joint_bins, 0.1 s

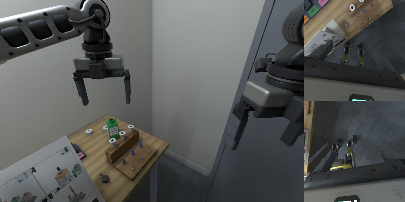R joints 117 64 -87 124 -65 106 -117, 320 -245 363, 0 0 -100, 0 -100 0, 110. L joints 108 21 -85 74 -76 105 -125, 493 92 381, 0 0 -100, 0 -100 0, 110. Torso joints 483. Base. Head -5 28. Camera 130 -7 565, 88 -7 -47, -8 -100 0

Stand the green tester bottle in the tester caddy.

128 128 128 128 128 128 128 255 128 128 128 128 128 128 128 255 128 151 128 128 128 128
